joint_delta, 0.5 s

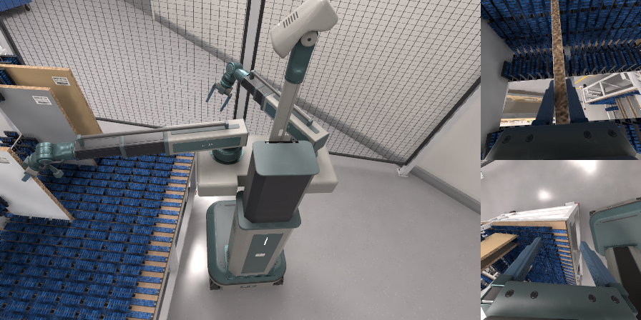R joints -33 45 73 22 -83 -123, 465 202 913, -10 38 -92, -45 -84 -30, 80. L joints 98 139 138 15 -53 -24, -11 992 946, 13 62 -77, -98 20 0, 19. Torso joints 643. Camera -801 306 2076, 60 -14 -79, -10 -99 10

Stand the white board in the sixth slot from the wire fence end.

R501500500501500499501 L523464464535526461481
